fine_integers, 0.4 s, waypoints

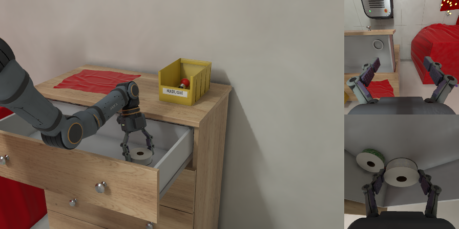R 536 -336 853, -17 -29 -94, 87 -50 0, 80. L 402 338 1184, 0 0 -100, 0 100 0, 106. Camera -483 -883 1512, 85 35 -40, 39 -92 2
53615,-33632,85253,25487,14716,-4393,7998,40244,33766,118366,-4,-31404,4,10599

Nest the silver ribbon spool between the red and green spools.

53066,-34060,83057,27955,10520,-4858,7056,40227,33786,118372,-3,-31409,-8,10600
